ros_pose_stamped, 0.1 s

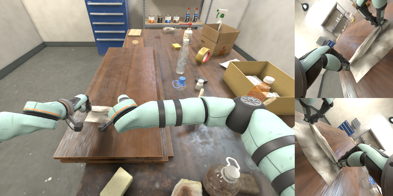R 575 82 82, 33 0 -94, 92 21 32, 0, tips 13 34 106, 18 43 106, 5 41 106. L 576 234 84, 33 0 -94, -92 21 -32, 0, tips 12 -33 105, 18 -41 105, 5 -40 105. Camera 220 0 481, 73 -2 -69, -2 -100 1
right_pose: {position: {x: 0.5749, y: 0.0824, z: 0.0821}, orientation: {x: 0.619, y: 0.767, z: 0.106, w: 0.129}}
right_gripper: {position: 0.0000}
right_thumb: {thumb_x: 0.0132, thumb_y: 0.0343, thumb_z: 0.1059}
right_index: {index_x: 0.0183, index_y: 0.0429, index_z: 0.1058}
right_middle: {middle_x: 0.0052, middle_y: 0.0408, middle_z: 0.1060}
left_pose: {position: {x: 0.5761, y: 0.2338, z: 0.0839}, orientation: {x: -0.621, y: 0.766, z: -0.104, w: 0.132}}
left_gripper: {position: 0.0000}
left_thumb: {thumb_x: 0.0117, thumb_y: -0.0333, thumb_z: 0.1054}
left_index: {index_x: 0.0177, index_y: -0.0408, index_z: 0.1051}
left_middle: {middle_x: 0.0051, middle_y: -0.0398, middle_z: 0.1052}

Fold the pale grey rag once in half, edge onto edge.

right_pose: {position: {x: 0.5731, y: 0.0824, z: 0.0804}, orientation: {x: 0.618, y: 0.767, z: 0.109, w: 0.133}}
right_gripper: {position: 0.0002}
right_thumb: {thumb_x: 0.0152, thumb_y: 0.0602, thumb_z: 0.0957}
right_index: {index_x: 0.0160, index_y: 0.0267, index_z: 0.0984}
right_middle: {middle_x: 0.0042, middle_y: 0.0326, middle_z: 0.1018}
left_pose: {position: {x: 0.5745, y: 0.2342, z: 0.0814}, orientation: {x: -0.621, y: 0.765, z: -0.107, w: 0.135}}
left_thumb: {thumb_x: 0.0153, thumb_y: -0.0586, thumb_z: 0.0943}
left_index: {index_x: 0.0159, index_y: -0.0257, index_z: 0.0976}
left_middle: {middle_x: 0.0045, middle_y: -0.0321, middle_z: 0.1009}
